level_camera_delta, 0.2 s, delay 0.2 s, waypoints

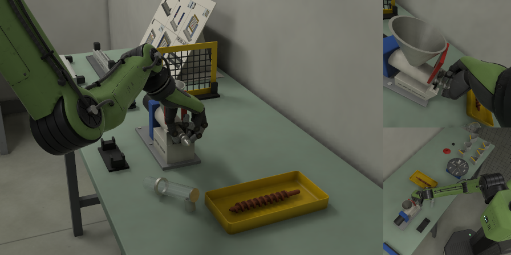R -11 527 1013, -1 100 0, 92 1 38, 21, tips 14 28 125, 24 64 126, 6 64 125, -10 42 56. Camera 615, 1 45 90, 100 -1 0

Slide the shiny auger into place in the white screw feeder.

R500500499500500500529t501487500i499521497m500513500r500498508
